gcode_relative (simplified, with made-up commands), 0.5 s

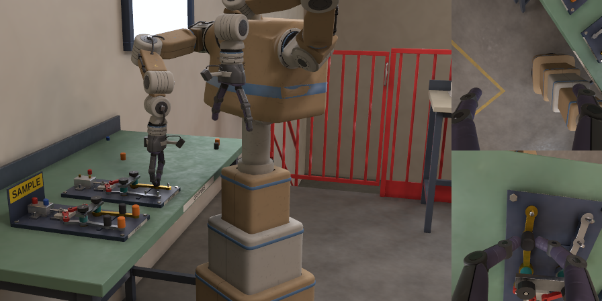R 375 -32 905, 3 -3 -100, 74 67 0, 17, tips 0 -16 145, 0 18 146. L 338 315 1153, 0 0 -100, 0 -100 0, 126, tips 0 75 146, 0 -74 147. Base. Camera 1175 1456 1472, -56 -78 -27, -81 58 0

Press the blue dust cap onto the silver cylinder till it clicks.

T1 G91 G1 X-1.2 Y-3.9 Z21.0 A0.0 B0.0 C0.0 S33.9
T1 M100 (thumb) 0.0 -7.9 1.1
T1 M100 (index) 0.0 6.3 0.1
T2 G91 G1 X-0.4 Y0.1 Z0.1
